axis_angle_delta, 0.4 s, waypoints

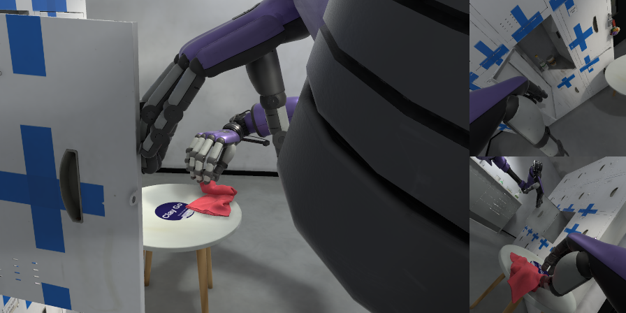R 684 -736 456, 32 56 -77, 38 66 64, 19, tips 26 59 218, 37 104 219, 7 104 219, -22 104 213, -48 108 191. L 662 3 815, 0 0 -100, -100 0 0, 168, tips 26 18 216, 37 -182 218, 7 -183 219, -22 -184 213, -49 -181 180. Camera 681 562 1010, -6 -94 -33, -100 5 6

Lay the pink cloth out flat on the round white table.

right position: -1.1 -1.9 3.1; rotation: 0.27 -0.80 -0.54 0.2; gripper: 4.0; thumb: 0.0 -1.1 0.0; index: 0.0 1.1 0.0; middle: 0.0 1.0 0.0; ring: 0.0 1.2 0.0; little: 0.0 1.2 0.0
left position: 0.0 0.0 0.0; rotation: -0.49 -0.87 -0.04 0.1
